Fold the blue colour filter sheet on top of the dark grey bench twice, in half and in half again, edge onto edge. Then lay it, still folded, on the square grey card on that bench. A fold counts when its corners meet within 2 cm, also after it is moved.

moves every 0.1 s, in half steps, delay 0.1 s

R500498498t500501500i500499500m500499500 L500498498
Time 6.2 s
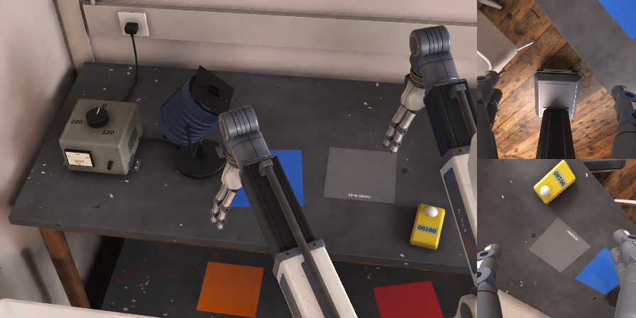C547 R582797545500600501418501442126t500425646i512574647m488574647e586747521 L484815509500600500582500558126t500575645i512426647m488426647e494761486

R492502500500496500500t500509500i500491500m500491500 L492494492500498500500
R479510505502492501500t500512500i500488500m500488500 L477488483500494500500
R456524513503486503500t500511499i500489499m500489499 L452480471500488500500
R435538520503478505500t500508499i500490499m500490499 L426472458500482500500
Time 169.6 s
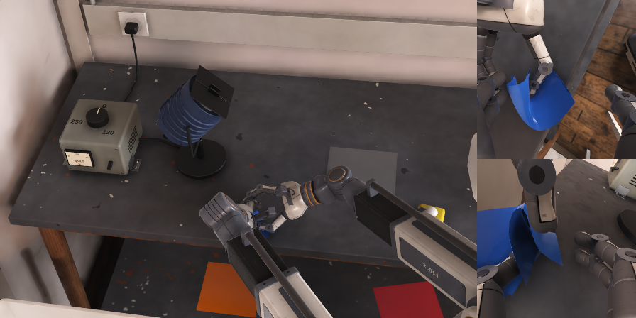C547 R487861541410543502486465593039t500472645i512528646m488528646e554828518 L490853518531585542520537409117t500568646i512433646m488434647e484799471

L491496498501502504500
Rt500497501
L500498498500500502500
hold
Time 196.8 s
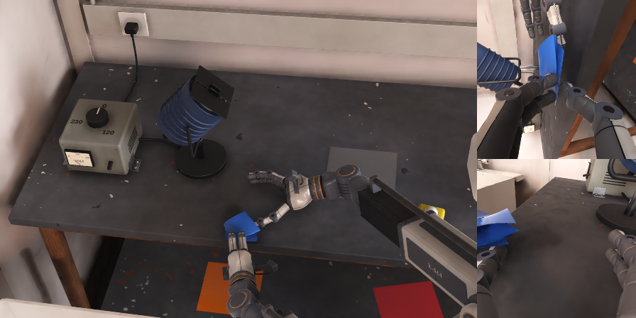C547 R489861551403526502498485599120t500431645i512568647m488568647e558836528 L477859517490528595503596472000t500511648i512494648m488493647e496831440

L501500498
R502496501 L501502498
R508496506 L501508498
R513498509 L500514498
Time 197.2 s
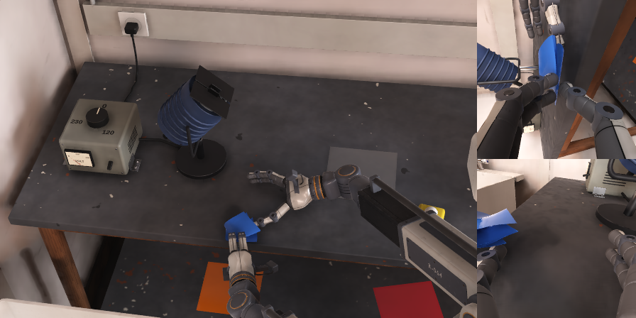C547 R490861552403526502498485599120t500431645i512568647m488568647e559836528 L477860517490528595503596472000t500511648i512494648m488493647e496831440

R515498511 L500514498498500500500
R516498508 L500510498
R518496508 L502504500496500501500
R520496507 L502502500496500499500
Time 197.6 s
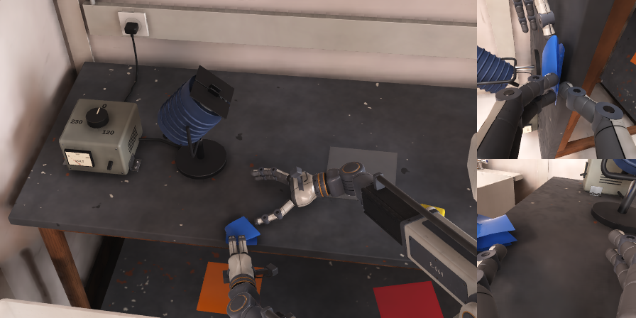C547 R493861554403526502498485599120t500431645i512568647m488568647e561836530 L477863517490529595503596471000t500511648i512494648m488493647e496833440

R520494507
R520492505 L500500498498500499500
R519490503 L500498498496500501500
R519490503 L500498498496500501500
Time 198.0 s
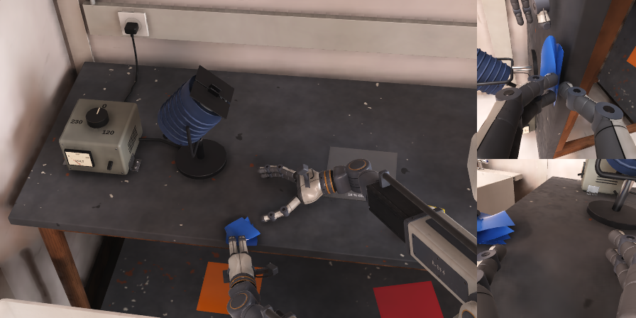C547 R497860556403526502498485599120t500431645i512568647m488568647e565836531 L477863517490532594503595468000t500511648i512494648m488493647e496832440

R519492503 L501498498496500499500
R517492502
R513492501
R508494500 L502498500498500500500
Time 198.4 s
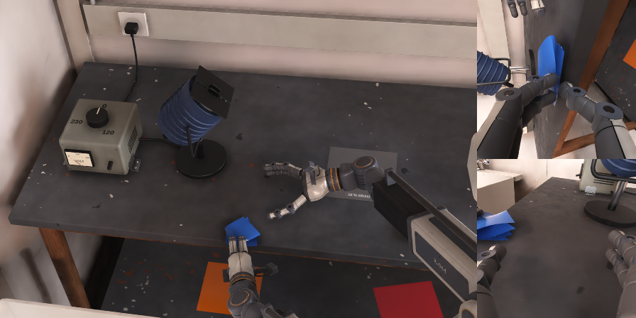C547 R500859557403526502498485599120t500431645i512568647m488568647e567835532 L477864517490534594504594466000t500511648i512494648m488493647e496831441

hold
hold
hold
R499492496501500498500 L500496498
R497486495501500496500
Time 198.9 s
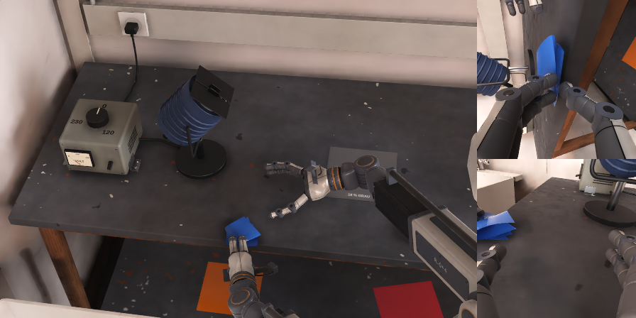C547 R501859557404526502498485599120t500431645i512568647m488568647e568834532 L477864517490535593504594466000t500511648i512494648m488493647e496831441

R492478492500500490500
R487472489501500485500
R480470486502500481500
R473472484500500482500
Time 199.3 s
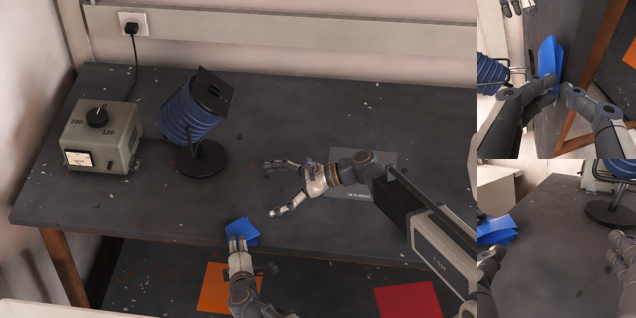C547 R499855555406534503497484599120t500431645i512568647m488568647e564826530 L477863517490535593504594466000t500511648i512494648m488493647e496831441

R471476484500500484500
R469482483501500485500
R468488485501500487500
R466492486500500490500
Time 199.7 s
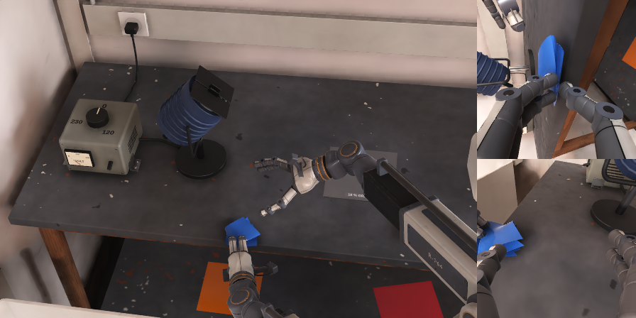C547 R493851552411545503495485599120t500431645i512568647m488568647e557818527 L477863517490535593504594466000t500511648i512494648m488493647e496831441

R466494486500500492500
R466496486501500494500
R466498486501500494500
R466500488501500494500
